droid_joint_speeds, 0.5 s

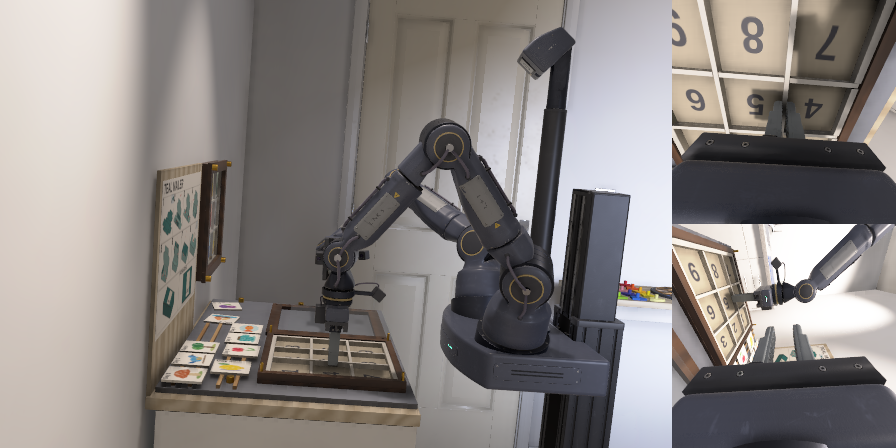R joints 40 53 38 101 46 60 -43, 466 -54 1035, 0 100 1, 1 -1 100, 24. L joints -14 39 -19 105 -14 38 10, 459 211 880, 0 0 -100, 0 100 0, 5. Torso joints 536. Base. Camera 520 1636 1332, -3 -99 -11, -100 2 8

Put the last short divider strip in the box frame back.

[0.00, 0.00, 0.00, 0.00, 0.00, 0.00, 0.00, 0.78, 0.01, 0.01, 0.00, -0.01, 0.00, -0.01, 0.00, 0.85, 0.000, 0.000, 0.000, 0.000]
